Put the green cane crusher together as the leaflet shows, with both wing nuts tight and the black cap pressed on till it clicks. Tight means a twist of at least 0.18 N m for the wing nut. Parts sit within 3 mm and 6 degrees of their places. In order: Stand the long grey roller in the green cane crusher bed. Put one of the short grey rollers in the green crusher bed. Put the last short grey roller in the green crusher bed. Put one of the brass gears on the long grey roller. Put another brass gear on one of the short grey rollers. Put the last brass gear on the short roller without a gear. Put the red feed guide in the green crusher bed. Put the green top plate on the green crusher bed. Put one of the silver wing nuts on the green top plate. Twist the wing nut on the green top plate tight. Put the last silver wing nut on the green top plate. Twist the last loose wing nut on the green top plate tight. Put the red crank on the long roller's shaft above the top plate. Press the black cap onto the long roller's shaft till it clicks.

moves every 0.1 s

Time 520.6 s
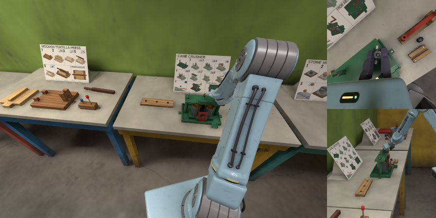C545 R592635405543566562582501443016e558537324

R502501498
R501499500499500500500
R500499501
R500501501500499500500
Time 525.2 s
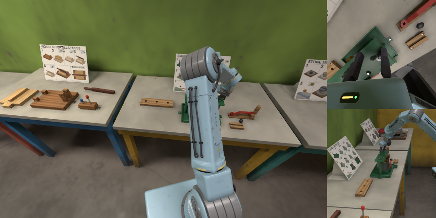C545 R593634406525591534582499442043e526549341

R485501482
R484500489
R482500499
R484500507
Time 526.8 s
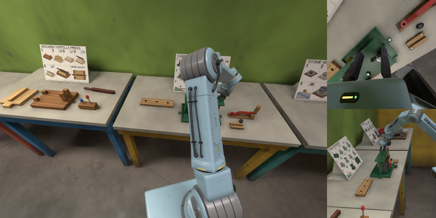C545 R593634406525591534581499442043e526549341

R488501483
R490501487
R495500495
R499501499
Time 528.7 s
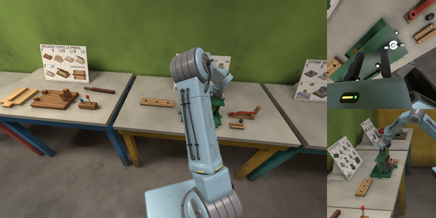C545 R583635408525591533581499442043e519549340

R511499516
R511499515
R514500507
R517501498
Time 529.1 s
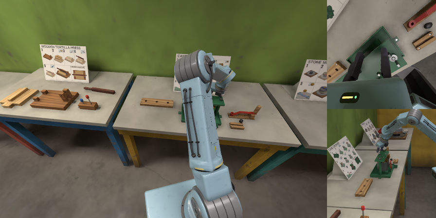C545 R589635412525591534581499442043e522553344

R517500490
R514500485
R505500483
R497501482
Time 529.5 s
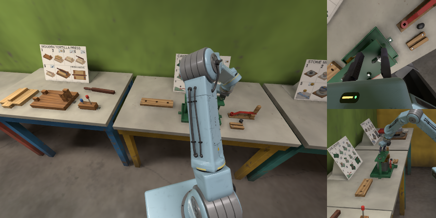C545 R593635407525591534581499442043e526550343

R490501483
R485501483
R482501491
R481501501
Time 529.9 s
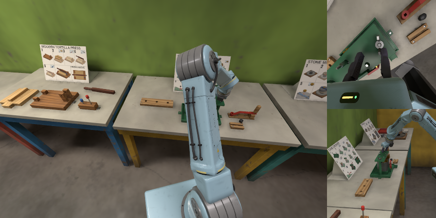C545 R587635402526591534581499442043e522546338

R484502508
R486502514
R495501516
R505500517
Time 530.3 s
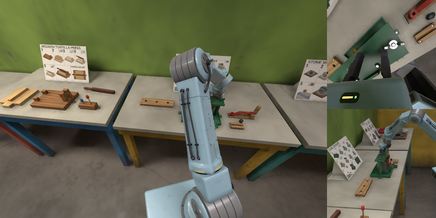C545 R583636407525591533581499442043e519549340

R512499516
R514499515
R516500507
R517500499
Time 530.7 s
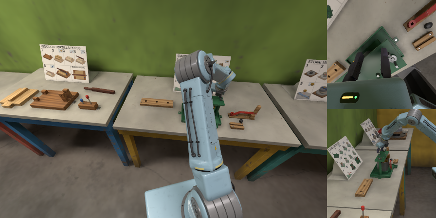C545 R589636412525591534581499442043e523553345

R516499491
R512499486
R505499483
R496500483
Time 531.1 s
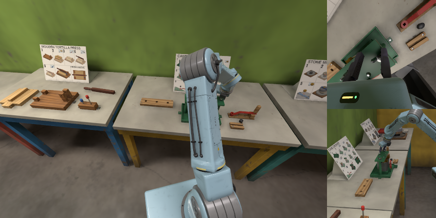C545 R593635406525591534581499442043e526550343

R489500483
R485500484
R485498490
R487496497
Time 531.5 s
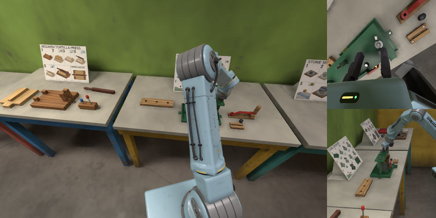C545 R587635401525591534581499442043e523546338

R492497499
hold
hold
hold
hold
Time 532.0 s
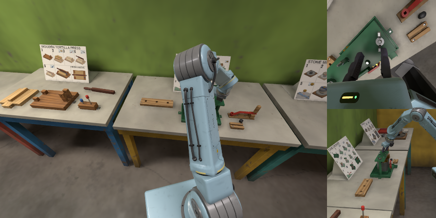C545 R586634401526591533581499442043e521546338

R496500503
R495500505
R494500506
R493500507
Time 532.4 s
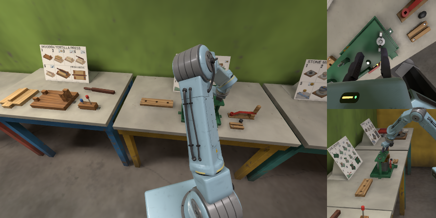C545 R586634401526591533581498441043e520546338

R493501509
R492501511
R491501512
R500501501500500500500
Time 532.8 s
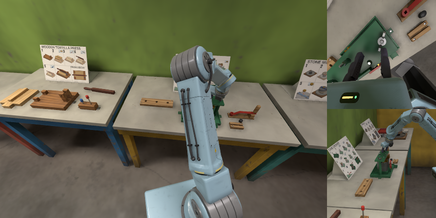C545 R585634402527591532580497440043e518548339

R500501501501499501500
R499501501
hold
hold
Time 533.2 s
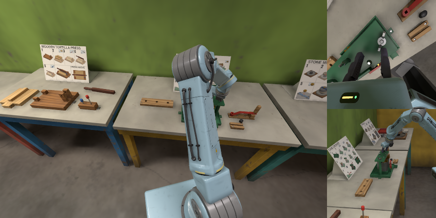C545 R586634401526591533581498441043e520547338

hold
R500491500501498500500
R505482499
R519479497502498500500
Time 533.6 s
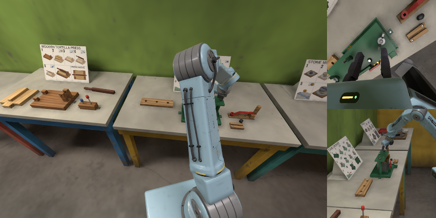C545 R587629401525591534582499443043e521545336

R535485494503496499504
R547493491505494499500
R552498490506492498500
R550500491508490497497
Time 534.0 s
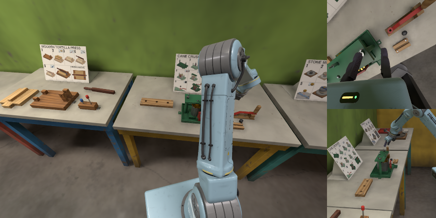C545 R608627397524587543587501451047e536541334

R545499493510488497500
R544498494511486497500e549499489
R545498496512484496500e547504493
R547502496512484496500
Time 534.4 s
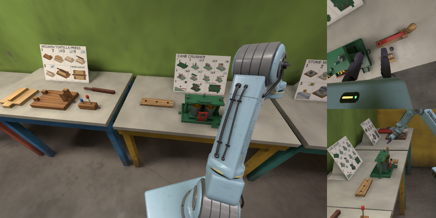C545 R627627395517577561596502471044e558541329

R550509493511486496500
R549520492509489497500
R543530494506492498500
R536533495504495499500
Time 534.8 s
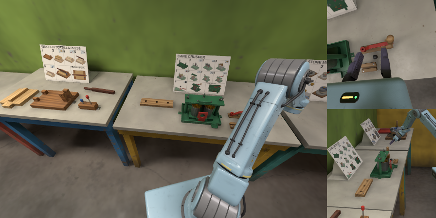C545 R648636391510569572599501486044e580551330

R531530496503497499500
R524524497502497499500
R516517497
R509509498501499500500
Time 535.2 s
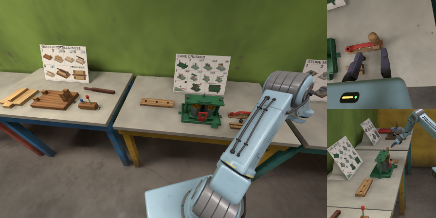C545 R657646390508567574599500489044e592561331

R503503499
hold
hold
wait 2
R501503509500501500500
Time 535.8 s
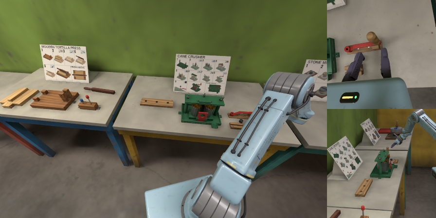C545 R657646390508567574599500490044e593562331

R501508518
R501516523499501499500
R502520522499502499503
R500521517
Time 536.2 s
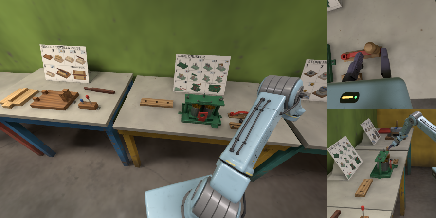C545 R658652399510567573599500487044e593569336

R497519511500501500492
R495513506
R494508505
R497504503
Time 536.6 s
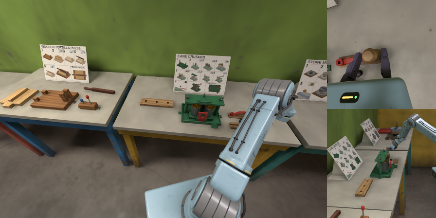C545 R656658402510567573599500487047e593573339

hold
hold
R499500500500499500464
hold
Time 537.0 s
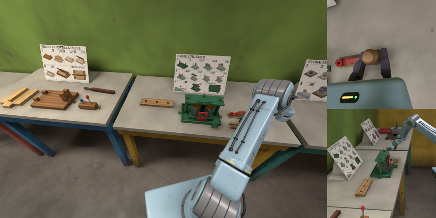C545 R656659403510567573599500487029e593573339

hold
hold
hold
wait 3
R501500499
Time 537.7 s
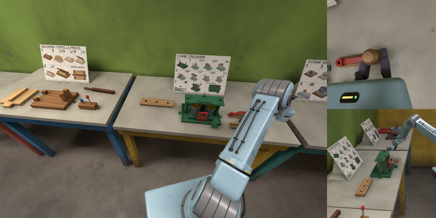C545 R656659403510567573599500487023e593573339

hold
hold
hold
R500492500
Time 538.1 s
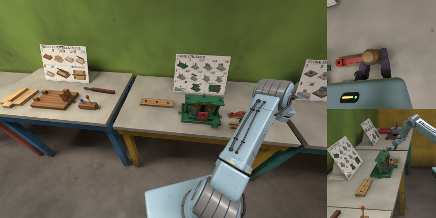C545 R656658402510567573599500487023e593573339

R500484500
R498477500
R496474499
R492468500
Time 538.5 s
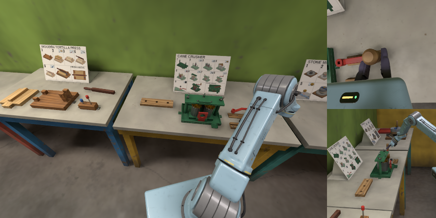C545 R655648402510567573599499487023e590567338

R487463502
R483457503500499501500
R481453504500498501500
R480451504500498500500
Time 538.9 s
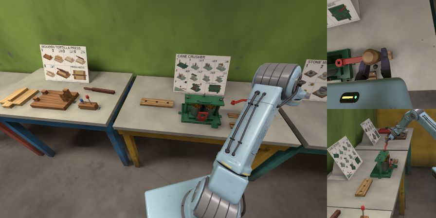C545 R648629404508567574599500489023e582556334

R478453506500498500500
R473460508500496500500
R467469510500494501500
R458483510500492501500
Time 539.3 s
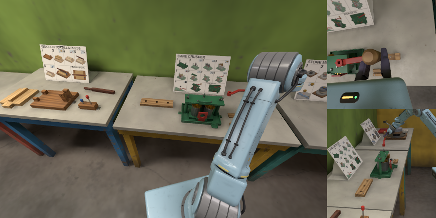C545 R634613408503567574600500496023e572546330

R452493510501490500500
R449498511501489500500
R451499512500491501500
R456500511499493501500
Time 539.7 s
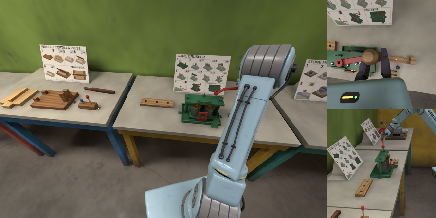C545 R613612413492567574599500511023e563541328

R464500508500496500500
R475500505500498500500
R482501504500498501500
R491501502
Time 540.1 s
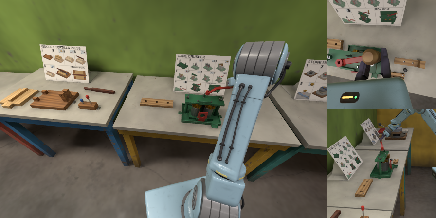C545 R602613415489567573599500514023e557539327

hold
R500499500
hold
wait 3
R498500507
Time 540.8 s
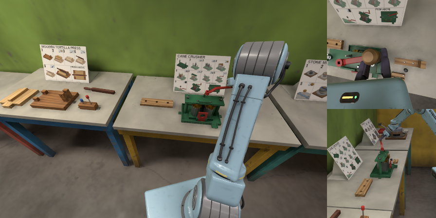C545 R602613415489567574599500514023e557539327

R497501513500501500500
R496504514
R497505510499501500500
R499503505
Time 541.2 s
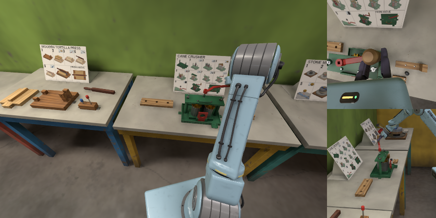C545 R601614421490567573599500513023e556542331

R499501502
hold
hold
R500501499
R500503499
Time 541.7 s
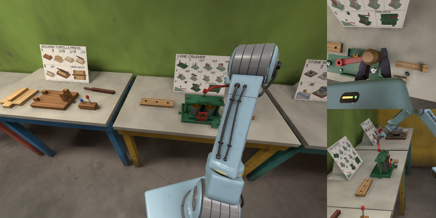C545 R601615421491568573599500513023e556542331

R500505500
R500505501
R500505501
R500505501
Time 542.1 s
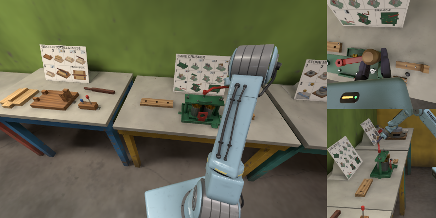C545 R601617421490568573599500514023e557543332

R500505501501501500500
R500505501
R500506501
R500499500
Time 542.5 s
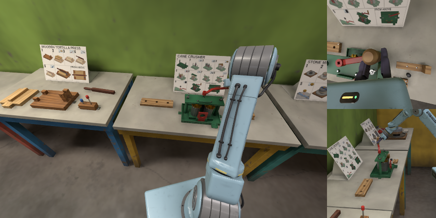C545 R601619421489567573599501513023e558544333

R500497500
hold
hold
hold
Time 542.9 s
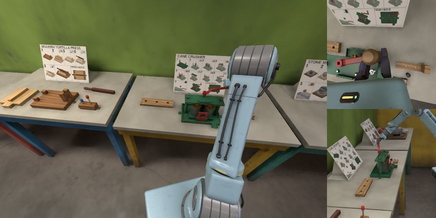C545 R601618421491567573599500513023e557543333

hold
R501499500
R501498499
R500498499500501501500
R500499499
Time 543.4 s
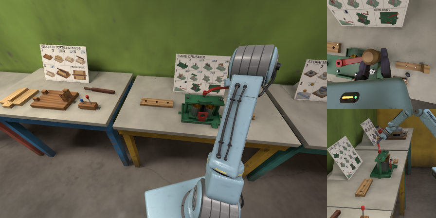C545 R601618421491567573599500512023e557543332

hold
hold
hold
R500502500
R500504500
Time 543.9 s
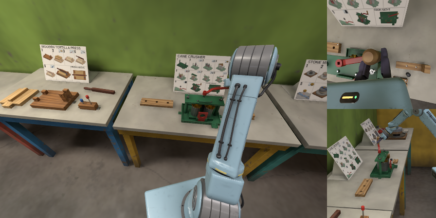C545 R601619421491567573599500512023e557543332

R500505500
R500499500
R500497500
hold
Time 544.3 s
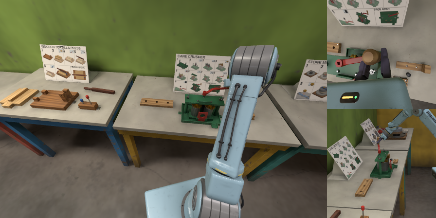C545 R601619421491567573599500512023e558543333

hold
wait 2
R499498500
R498497500501500500500
hold
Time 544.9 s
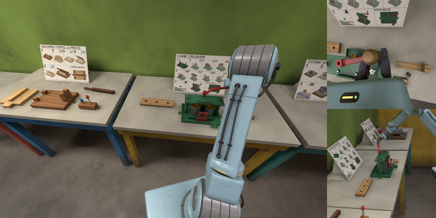C545 R601618421491567574599500512023e557543332

R499499500500500500500
hold
hold
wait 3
R499499501
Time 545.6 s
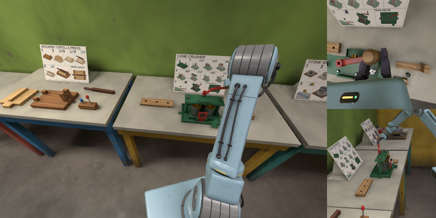C545 R601618421491567574599499513023e557543332

hold
hold
hold
R499501500
R499504500
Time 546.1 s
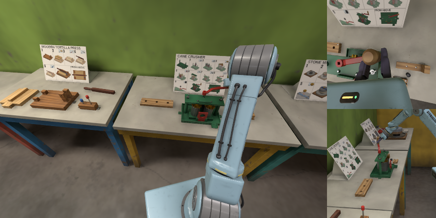C545 R601618421491567574599499513023e557543332

R499506500
R500499500
hold
hold
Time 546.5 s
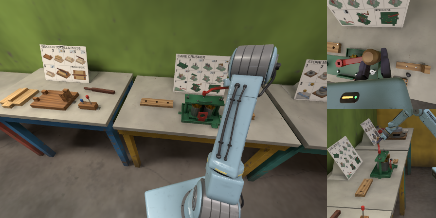C545 R601618421491567574599499513023e557543332

hold
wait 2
R499499500500501501500
hold
R499499500500501501500
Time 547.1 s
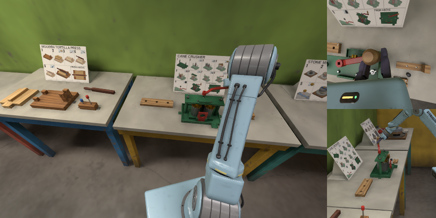C545 R600618421492567574599499512023e557543332

R500499500
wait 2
R500500500
R500502500
R500504501
R500505501
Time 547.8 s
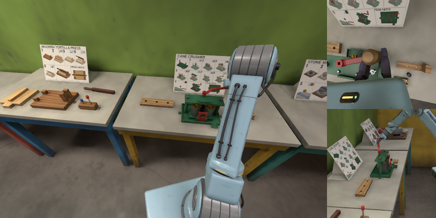C545 R601619421491567573599501512023e557543333

R500498500
hold
hold
hold
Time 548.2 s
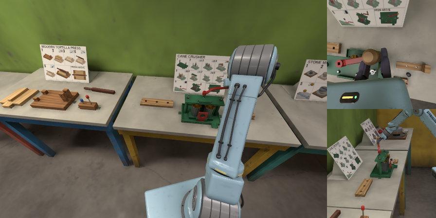C545 R601618421492567574599500512023e557543332

hold
hold
R500499500500501501500
R501498500
R501498500
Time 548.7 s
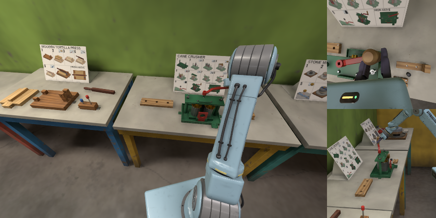C545 R601618421491567573599500512023e557543332

hold
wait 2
R501502500
R501504500
R500505499
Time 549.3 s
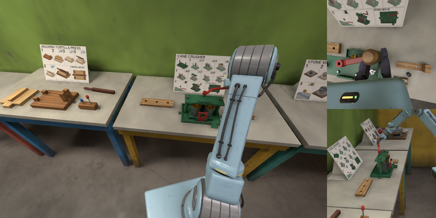C545 R601619421491567573599501511023e557543332

R500499500
hold
hold
hold
hold
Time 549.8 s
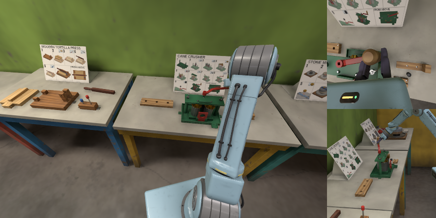C545 R601619421491567573599500511023e557543332

hold
R500498500501501500500
R499497500
hold
R500499500500501500500
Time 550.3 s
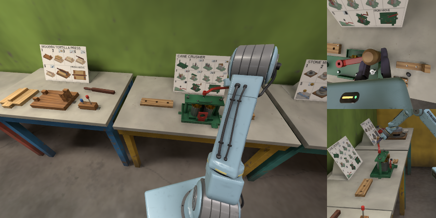C545 R601618421492567574599500511023e557542332

hold
hold
R500500501
R500502501
R500504501
